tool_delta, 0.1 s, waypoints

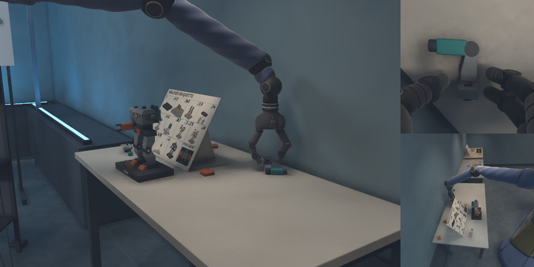R 253 388 1355, 0 100 -1, -100 0 10, 50, tips 0 -37 177, 15 35 178, -15 36 178. Base. Camera 437, 0 21 98, 100 0 0

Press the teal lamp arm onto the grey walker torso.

R499500518500499500500t500500500i500500500m500500500 B499500500
